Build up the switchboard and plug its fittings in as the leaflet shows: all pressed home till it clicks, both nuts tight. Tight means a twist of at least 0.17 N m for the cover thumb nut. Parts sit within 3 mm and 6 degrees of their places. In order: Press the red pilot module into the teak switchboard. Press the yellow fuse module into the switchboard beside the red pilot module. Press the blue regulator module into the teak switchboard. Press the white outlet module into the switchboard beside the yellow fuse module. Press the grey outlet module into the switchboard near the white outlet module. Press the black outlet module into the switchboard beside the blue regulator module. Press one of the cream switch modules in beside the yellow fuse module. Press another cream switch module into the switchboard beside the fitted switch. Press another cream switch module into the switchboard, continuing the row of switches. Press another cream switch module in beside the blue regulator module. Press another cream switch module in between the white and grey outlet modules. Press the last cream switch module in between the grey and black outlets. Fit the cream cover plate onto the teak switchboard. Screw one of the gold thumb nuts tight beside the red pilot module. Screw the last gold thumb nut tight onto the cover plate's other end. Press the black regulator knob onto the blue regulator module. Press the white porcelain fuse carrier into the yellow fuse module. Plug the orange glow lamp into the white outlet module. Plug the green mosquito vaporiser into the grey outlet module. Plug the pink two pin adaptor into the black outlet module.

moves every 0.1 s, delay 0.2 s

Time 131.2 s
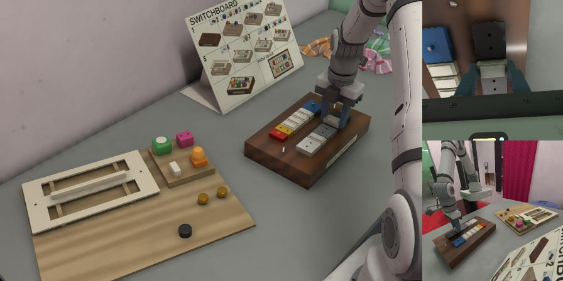C539 R578684495500600500575500434044e575562428

R501518500
R501516500
hold
R501513500
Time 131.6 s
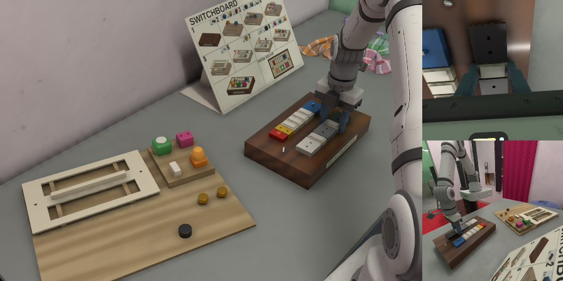C539 R579688495499600500575501434044e575565430

R501510500
R501508500
R501507499
hold
hold
